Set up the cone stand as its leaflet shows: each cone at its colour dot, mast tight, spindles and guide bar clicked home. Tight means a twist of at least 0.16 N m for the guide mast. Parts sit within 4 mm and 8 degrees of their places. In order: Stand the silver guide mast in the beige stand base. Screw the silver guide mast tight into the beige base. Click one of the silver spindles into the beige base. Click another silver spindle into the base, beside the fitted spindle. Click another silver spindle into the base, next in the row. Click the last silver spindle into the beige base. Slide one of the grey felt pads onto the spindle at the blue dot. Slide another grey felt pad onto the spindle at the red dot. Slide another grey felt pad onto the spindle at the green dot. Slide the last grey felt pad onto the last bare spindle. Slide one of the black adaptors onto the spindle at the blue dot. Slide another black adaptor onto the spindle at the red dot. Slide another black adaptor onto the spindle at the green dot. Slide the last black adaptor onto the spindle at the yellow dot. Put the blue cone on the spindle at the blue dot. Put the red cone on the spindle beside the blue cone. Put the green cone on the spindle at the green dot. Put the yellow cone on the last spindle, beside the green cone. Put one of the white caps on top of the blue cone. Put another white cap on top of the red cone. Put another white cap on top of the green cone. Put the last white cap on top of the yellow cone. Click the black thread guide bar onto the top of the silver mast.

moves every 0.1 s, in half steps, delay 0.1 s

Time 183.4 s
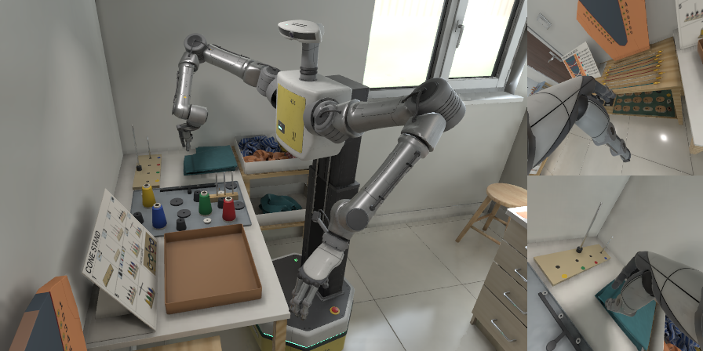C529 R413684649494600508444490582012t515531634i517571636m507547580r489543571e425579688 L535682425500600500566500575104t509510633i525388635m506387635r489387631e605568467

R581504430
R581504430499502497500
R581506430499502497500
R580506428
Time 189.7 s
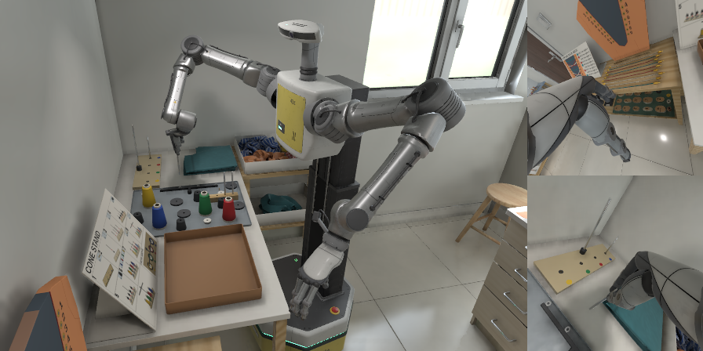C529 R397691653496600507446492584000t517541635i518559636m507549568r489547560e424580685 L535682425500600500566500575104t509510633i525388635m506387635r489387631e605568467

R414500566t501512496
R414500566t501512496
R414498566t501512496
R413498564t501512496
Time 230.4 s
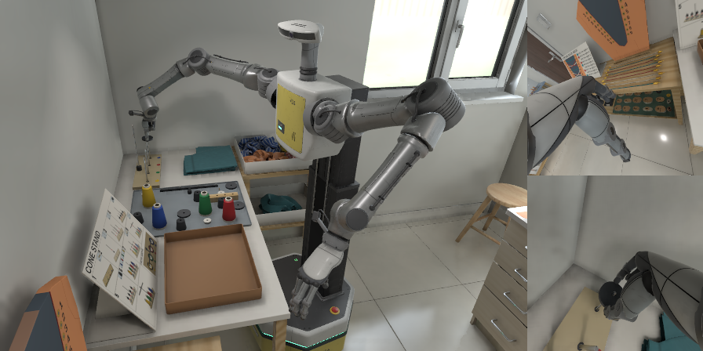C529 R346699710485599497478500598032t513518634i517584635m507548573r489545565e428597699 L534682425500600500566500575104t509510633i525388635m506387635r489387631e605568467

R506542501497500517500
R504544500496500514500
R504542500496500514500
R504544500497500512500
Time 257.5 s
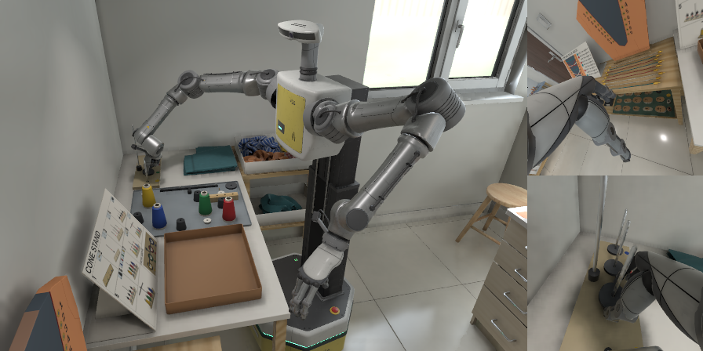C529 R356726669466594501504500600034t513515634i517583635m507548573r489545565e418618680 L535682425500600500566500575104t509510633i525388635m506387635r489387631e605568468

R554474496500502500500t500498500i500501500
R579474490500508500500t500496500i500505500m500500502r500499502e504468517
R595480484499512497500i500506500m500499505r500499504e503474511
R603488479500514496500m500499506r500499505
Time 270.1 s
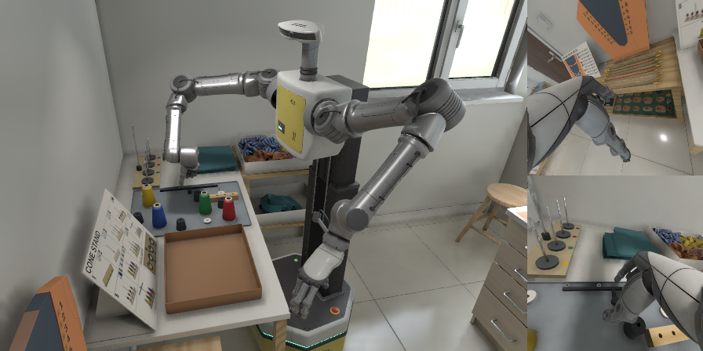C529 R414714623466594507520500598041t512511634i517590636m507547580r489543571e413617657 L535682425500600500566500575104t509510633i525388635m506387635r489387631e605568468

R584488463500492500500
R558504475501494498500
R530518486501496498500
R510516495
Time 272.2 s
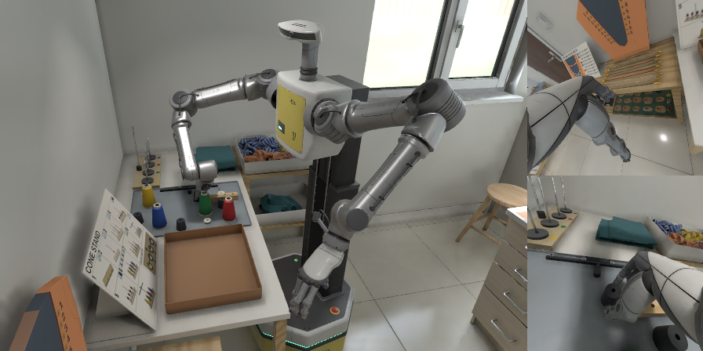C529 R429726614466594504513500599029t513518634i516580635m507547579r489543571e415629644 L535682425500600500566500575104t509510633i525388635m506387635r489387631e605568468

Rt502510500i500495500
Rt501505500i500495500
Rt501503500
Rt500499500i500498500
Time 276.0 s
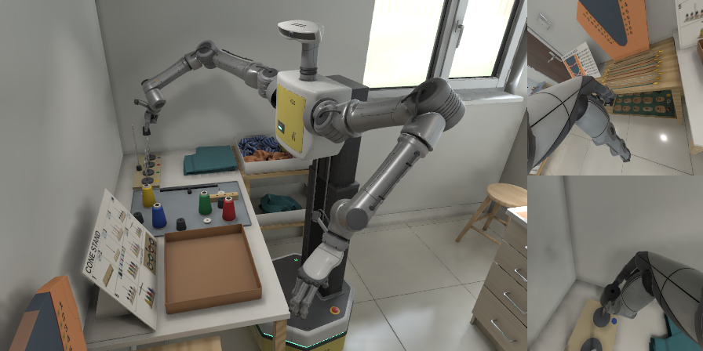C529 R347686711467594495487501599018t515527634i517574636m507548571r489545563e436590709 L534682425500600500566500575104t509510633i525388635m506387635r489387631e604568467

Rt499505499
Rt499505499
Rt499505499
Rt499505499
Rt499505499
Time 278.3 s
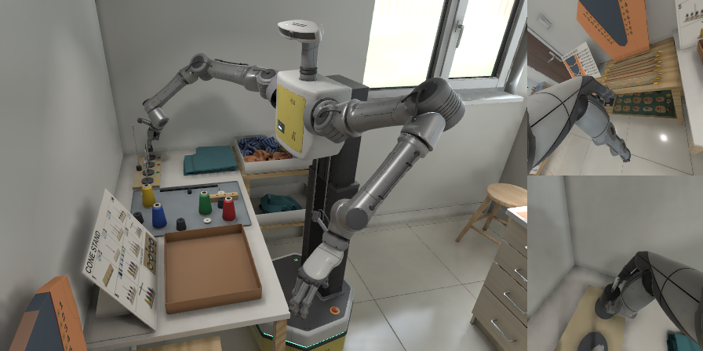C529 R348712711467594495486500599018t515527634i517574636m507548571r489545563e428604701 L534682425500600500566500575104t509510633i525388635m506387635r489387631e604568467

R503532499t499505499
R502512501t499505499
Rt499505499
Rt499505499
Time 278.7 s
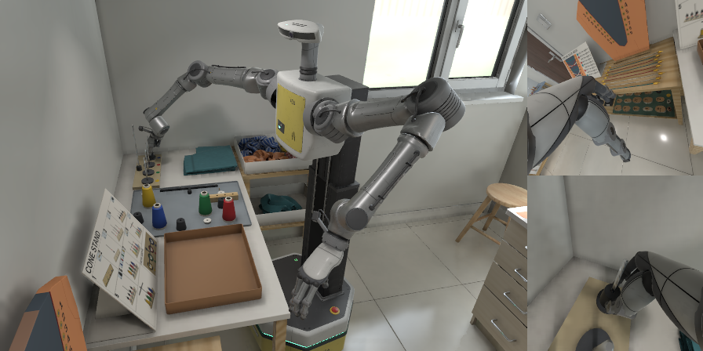C529 R348720711466594495486500599018t515527634i517574636m507548571r489545563e427611698 L534682425500600500566500575104t509510633i525388635m506387635r489387631e604568467

Rt499504499
R503498499t499502500i500498500
Rt500501500i500499500
R504496500t500499500i500501500
hold
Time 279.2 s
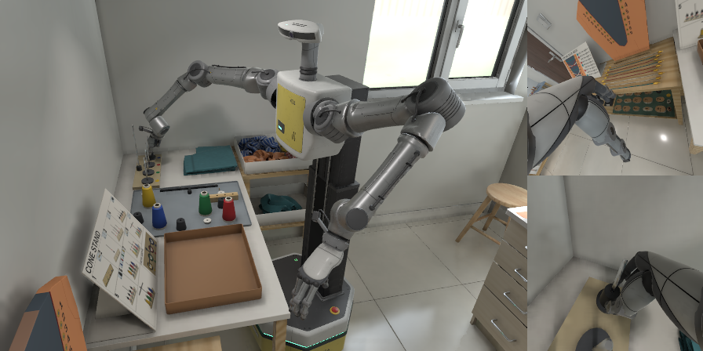C529 R348720710466594495486500599019t515526634i516575636m507548571r489545563e427610698 L534682425500600500566500575104t509510633i525388635m506387635r489387631e604568467

R517490499t500498500i500501500
R537476497i500501500
R554468482t499495500i500505500
R561470451500498500500t499494500i500507500m500499504r500499504
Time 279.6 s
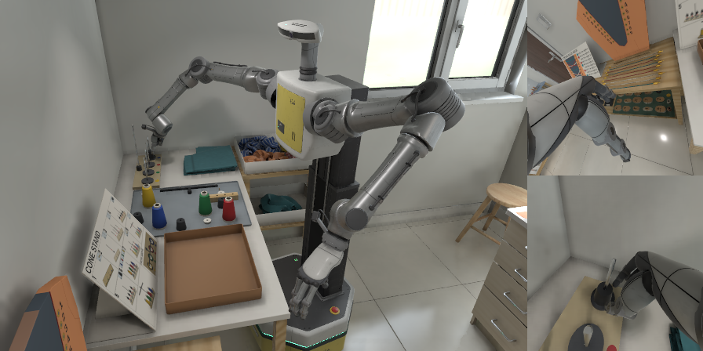C529 R353717710466594495486500599021t514525634i516576636m507548571r489545563e428606701 L534682425500600500566500575104t509510633i525388635m506387635r489387631e605568467

R561476429501496498500m500499506r500499506
R556482417501494498500m500500506r500499506
R554486413500494500500m500500505r500499504
R554486413498494499500e488486481
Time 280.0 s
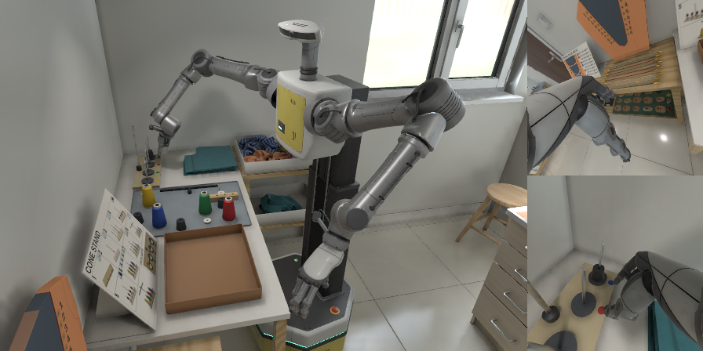C529 R366712694466594494482500598030t513519634i516583636m507547577r489544569e430599703 L535682425500600500566500575104t509510633i525388635m506387635r489387631e605568467

R553486415
R552486412501496498500r500500501
R547486409501494498500
R539484407500494500500m500500501
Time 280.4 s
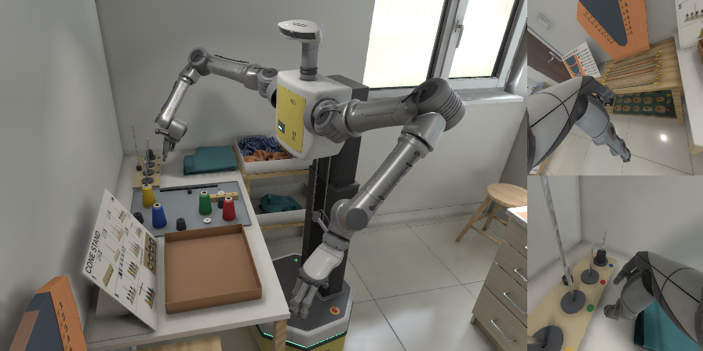C529 R377709674467594493479500598030t513519634i516583636m507547579r489543571e428596699 L535682425500600500566500575104t509510633i525388635m506387635r489387631e604568467

R531486404500494500500e470500446
R524486402498494499500
R515486401498494499500
R507486401
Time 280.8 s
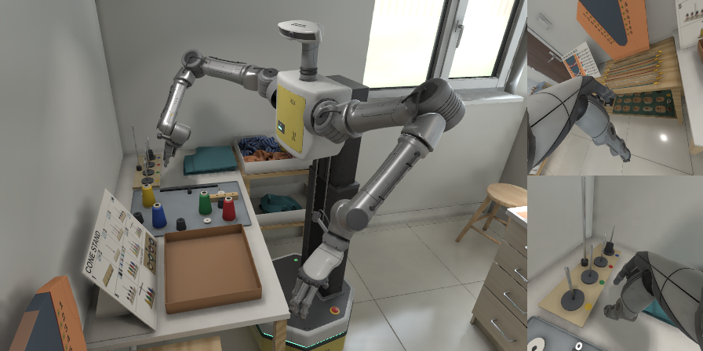C529 R383706653467594491474500597030t513519634i516583636m507547580r489543571e422596689 L534682425500600500566500575104t509510633i525388635m506387635r489387631e605568467

R503486401500496500500
R501484400500494500500
R502486402500494500500
R502486402500494500500e481506420
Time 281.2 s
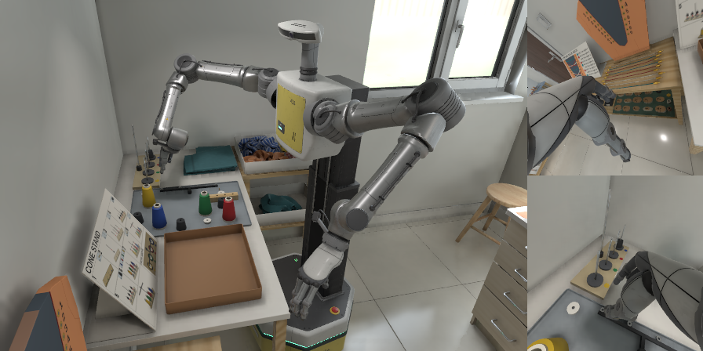C529 R384703630467594490471500596030t513519634i516583636m507547580r489543571e416598674 L535682425500600500566500575104t509510633i525388635m506387635r489387631e605568467

R502486402500494500500e485502418
R502484402498494499500
R502484402498494499500
R502484402499494502500
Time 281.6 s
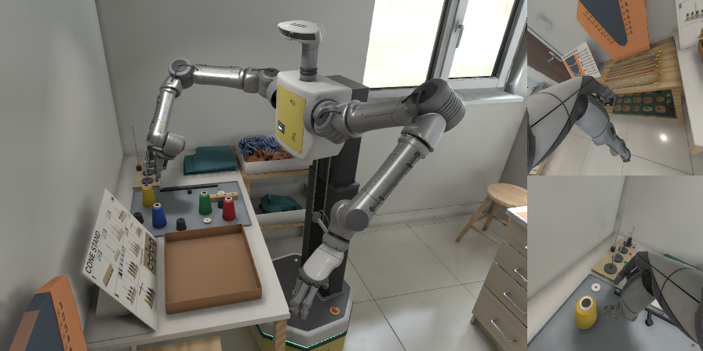C529 R384700611468594489467500594030t513519634i516583636m507547580r489543571e413600656 L535682425500600500566500575104t509510633i525388635m506387635r489387631e605568468

R502486402499494502500
R502488402500494500500
R498500405
R491522412497496501500
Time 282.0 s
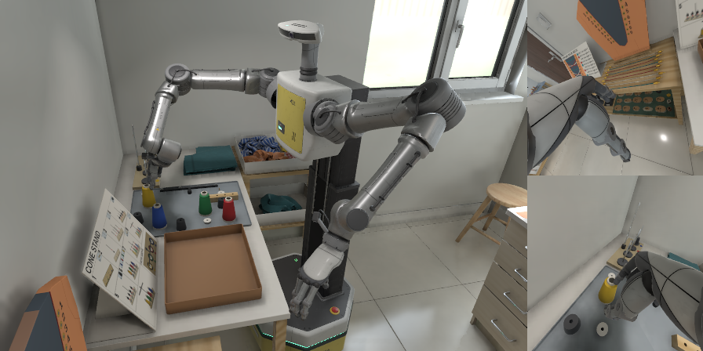C529 R384697585469594488463499593030t513519634i516583636m507547580r489543571e413602639 L535682425500600500566500575104t509510633i525388635m506387635r489387631e605568468

R483544428497496501500
R478562456499496502500
R479564480
R483550494
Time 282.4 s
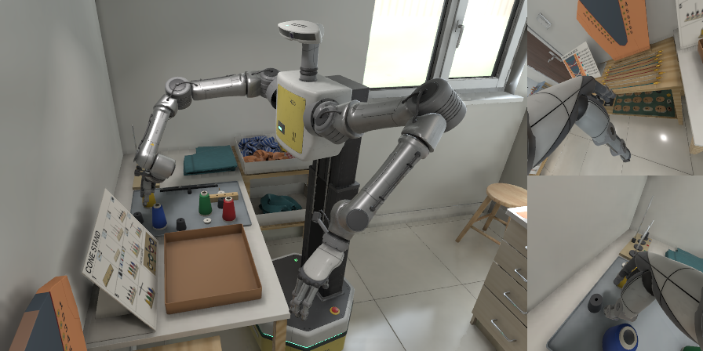C529 R381708571469594488461499592030t513519634i516583636m507547580r489543571e416611623 L535682425500600500566500575104t509510633i525388635m506387635r489387631e605568468

R490530501
R498512503
hold
hold
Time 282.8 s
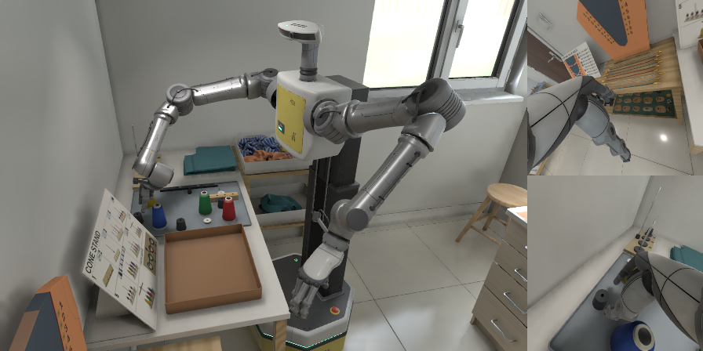C529 R379714570469594487461500592030t513519634i516583636m507547580r489543571e417617621 L535682425500600500566500575104t509510633i525388635m506387635r489387631e605568468

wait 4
R500498504
hold
hold
hold
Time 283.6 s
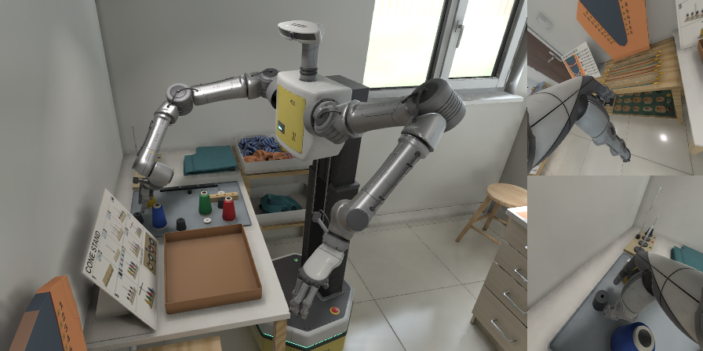C529 R378714571469594487461500592030t513519634i516583636m507547580r489543571e417617621 L535682425500600500566500575104t509510633i525388635m506387635r489387631e605568468

R489526503
R477550502
R477554500
R483546497
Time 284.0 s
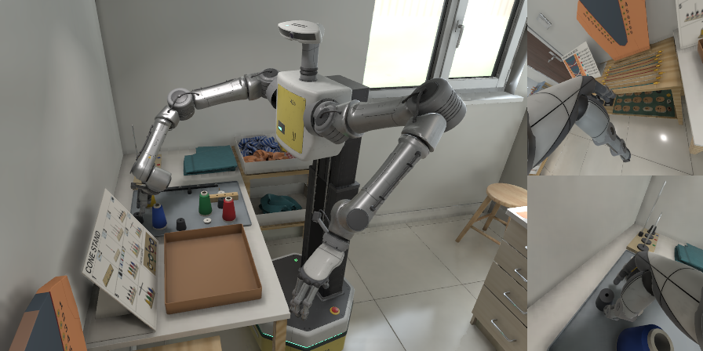C529 R375721570469594487461500592030t513519634i516583636m507547580r489543571e418622619 L535682425500600500566500575104t509510633i525388635m506387635r489387631e605568468

R494526499
hold
R502498504
hold
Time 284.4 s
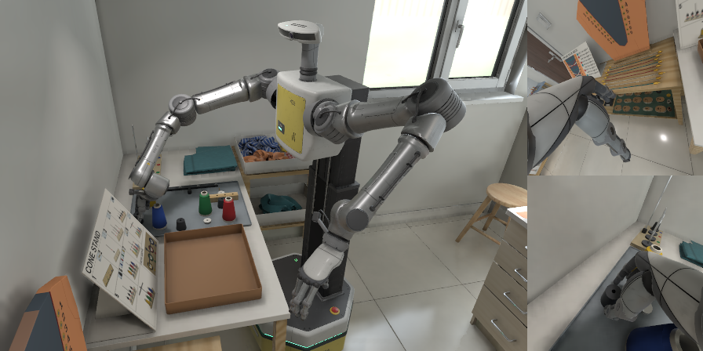C529 R373726570469594487461500592030t513519634i516583636m507547580r489543571e420627617 L535682425500600500566500575104t509510633i525388635m506387635r489387631e605568468

Rt501502500i500497500
Rt501505500i500494500
Rt502509500
Rt501505500i500494500
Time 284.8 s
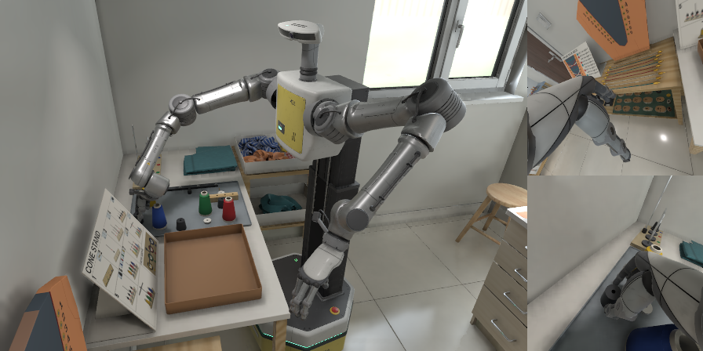C529 R373726570469594487461500592025t514522634i517579636m507547580r489543571e420627617 L535682425500600500566500575104t509510633i525388635m506387635r489387631e605568468

Rt501504500i500494500
Rt500499500i500498500
Rt500505499i500494498m500500499r500500499
Rt501510498i501491498m500500497r500500497
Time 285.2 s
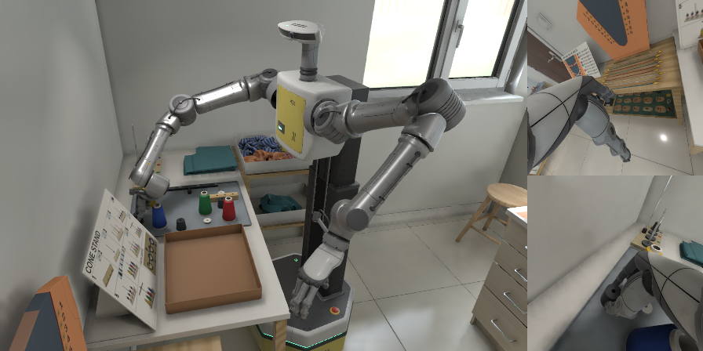C529 R373726570469594487461500592019t514525634i517575636m507547580r489543571e420627617 L535682425500600500566500575104t509510633i525388635m506387635r489387631e605568468

Rt501512497i501489497m500500496
Rt501512498r500500497
Rt501512497i501489497m500500497r500500497
Rt500511498m500500497r500500497
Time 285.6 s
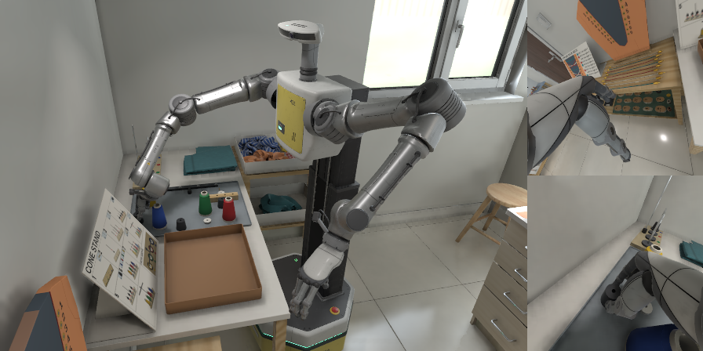C529 R373726570469594487461500592017t515527634i516573635m507547577r489543568e420627617 L535682425500600500566500575104t509510633i525388635m506387635r489387631e605568468

Rt501512498m500500497r500500497
R501494503t500510498i501490498m500500497r500501497
R501476503t500509498i501491498m500500497r500501497
R501452503t500508498i501492498m500500497r500501497
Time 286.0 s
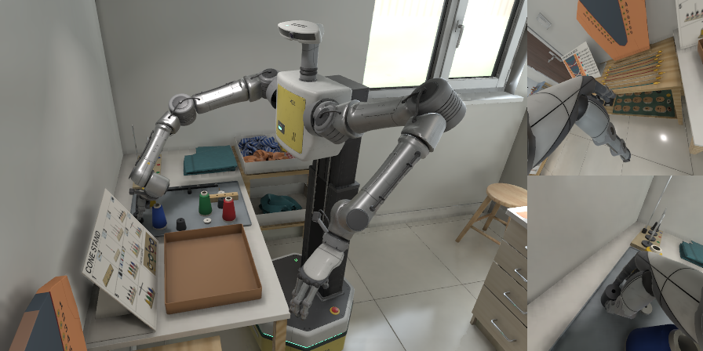C529 R373725570469594487461500592017t515527634i516573635m507547573r489544564e420627617 L535682425500600500566500575104t509510633i525388635m506387635r489387631e605568468

R501426503t500507499i501493499m500500497r500501498
R502408501t500507499m500501498r500501499
R501398503t500507499i501494499r500501500
R499396509t500506499
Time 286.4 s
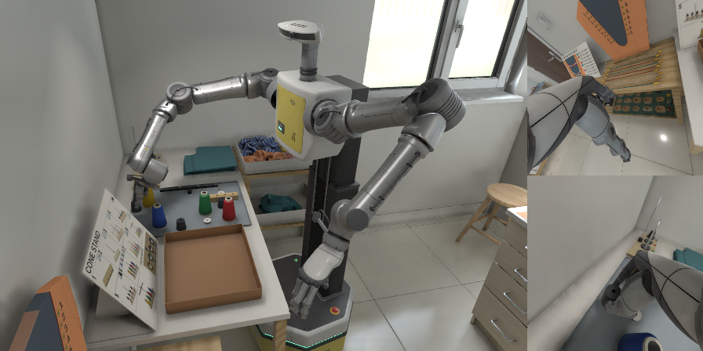C529 R373708570468594486461500592018t515527634i516573636m507548569r489545561e417616621 L535682425500600500566500575104t509510633i525388635m506387635r489387631e605568468

R495402527t500506499m500500501r500500501
R491412549t500506499i501494499
R487440574t500506499
R484468594t500506499m500500501
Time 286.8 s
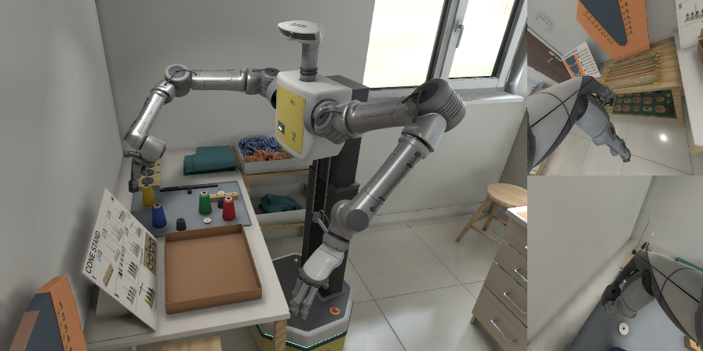C529 R372690575468594486460500592018t515527634i516573635m507548570r489545562e414600630 L535682425500600500566500575104t509510633i525388635m506387635r489387631e605568468

R482486604t500506499r500500501
R481494606t500506499
R481496606t500506499
R484496605t500506499
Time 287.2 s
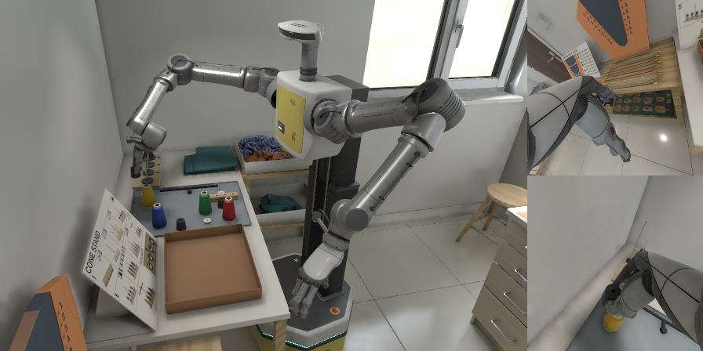C529 R368685599468594486460500592018t515527634i517574636m507548571r489545563e413594650 L535682425500600500566500575104t509510633i525388635m506387635r489387631e605568468

R484496605t500506499
R484496605t500506499i501495499
R482496604t500506499
R482496604t499506499e522486570
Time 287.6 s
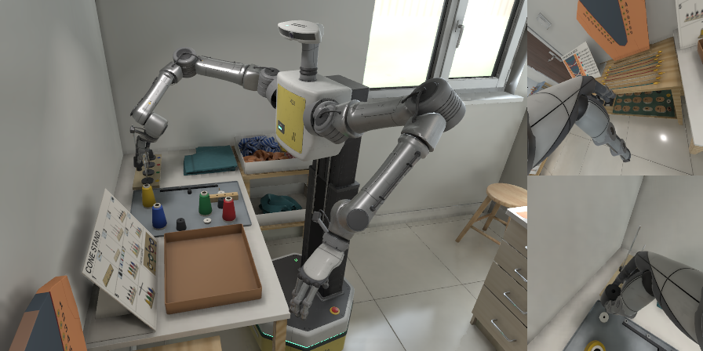C529 R364685622469594486461500592018t515527634i517574636m507548571r489545563e416591669 L535682425500600500566500575104t509510633i525388635m506387635r489387631e605568468

R482496604t499506499e524488567
R482496604500502500500t500506499e529488570
R484498605t500506499
R484496605t500506499
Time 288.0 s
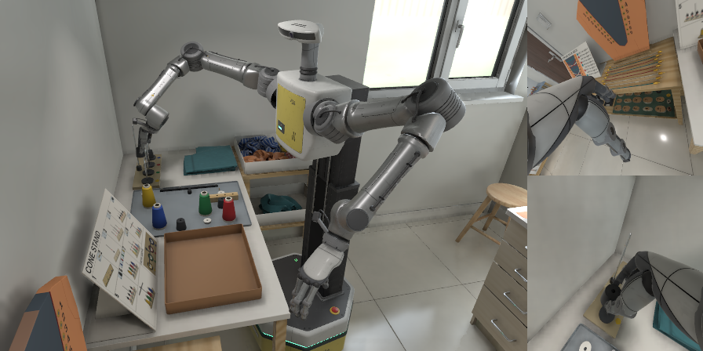C529 R359684645469594487461500592018t515527634i517574636m507548571r489545563e422588685 L535682425500600500566500575104t509510633i525388635m506387635r489387631e605568468

R482496604500500500500t500506499
R482496604t500506499
R484496605t500506499
R485496604t500506499
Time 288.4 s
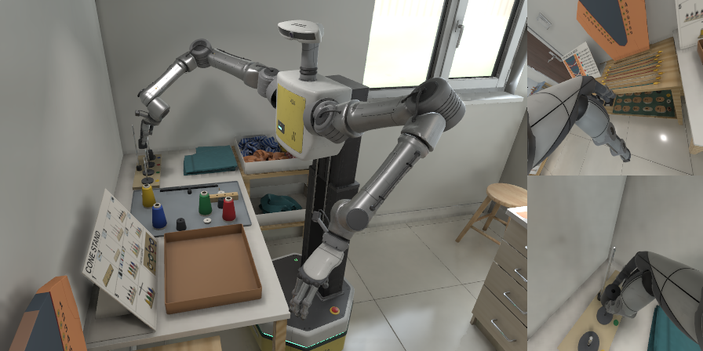C529 R356684665469594487461500592018t515527634i517574636m507548571r489545563e430587699 L535682425500600500566500575104t509510633i525388635m506387635r489387631e605568467

R485496596t500506499
R488498584t500506499e522496525
R491508560t500506499
R496516533t500506499
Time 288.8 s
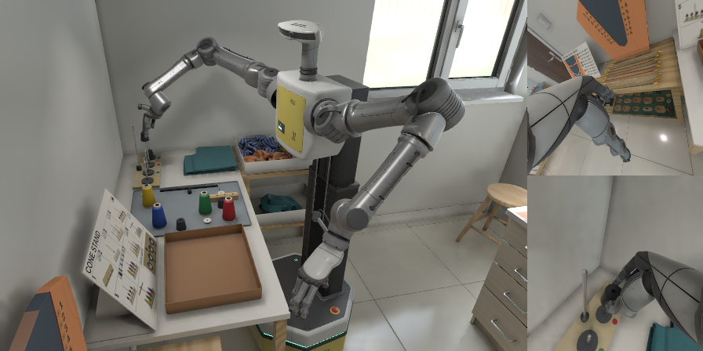C529 R352684688469594486461500592018t515527634i517574636m507548571r489545563e436586708 L535682425500600500566500575104t509510633i525388635m506387635r489387631e605568467

R500512514t500506499
R501502503t500506499
R502498501t500506499
Rt500506499
Rt500506499
